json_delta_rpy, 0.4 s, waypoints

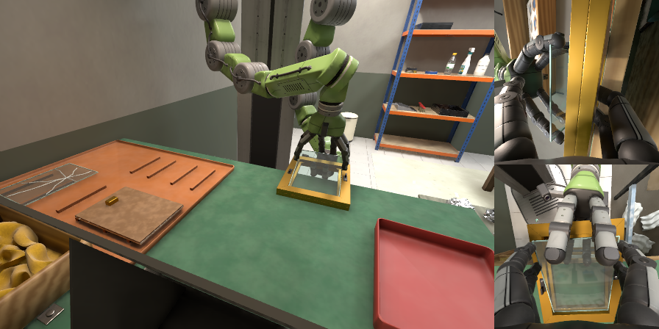R 400 156 52, -21 6 -98, 35 94 -1, 121, tips 18 -69 147, 18 68 147, -18 69 147, -18 -68 148. L 405 154 33, 83 -44 35, 31 -16 -94, 73, tips 18 4 145, 18 -85 142, -18 -90 139, -18 2 144. Base. Camera 1047 -39 340, -89 -3 -45, -5 100 2

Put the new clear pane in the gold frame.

{"right": {"position": {"x": 0.0, "y": -0.3, "z": -0.9}, "rotation": {"roll": 0.0, "pitch": -0.1, "yaw": -0.1}, "grip": 0.86, "thumb": {"thumb_x": -1.0, "thumb_y": 0.0, "thumb_z": 0.0}, "index": {"index_x": 0.0, "index_y": 0.0, "index_z": 1.0}, "middle": {"middle_x": 0.0, "middle_y": 0.0, "middle_z": 1.0}, "ring": {"ring_x": 0.0, "ring_y": 0.0, "ring_z": 1.0}}, "left": {"position": {"x": -0.2, "y": -0.1, "z": 0.1}, "thumb": {"thumb_x": 0.0, "thumb_y": -0.1, "thumb_z": -0.1}, "index": {"index_x": 0.0, "index_y": 0.3, "index_z": 0.2}, "middle": {"middle_x": 0.0, "middle_y": -0.6, "middle_z": 0.6}, "ring": {"ring_x": 0.0, "ring_y": -0.3, "ring_z": -0.2}}, "base": {"forward": 0.0, "left": -0.1, "turn_left": 0.0}}
